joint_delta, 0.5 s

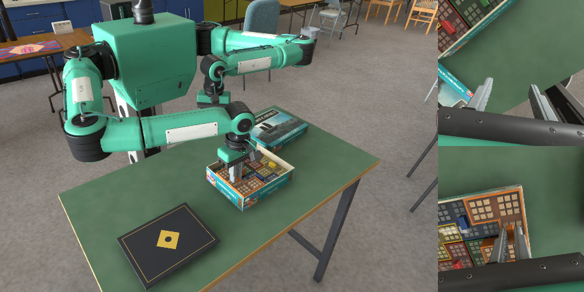R joints 86 21 -88 89 -94 90 -111, 608 -34 77, -1 0 -100, -2 -100 0, 11. L joints 91 29 -88 130 92 -91 55, 382 60 122, 0 0 -100, -72 -69 0, 60. Torso joints 598. Base. Camera 1099 -500 681, -63 51 -59, 63 78 0

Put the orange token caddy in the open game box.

R479500487489480479492489 B500500500
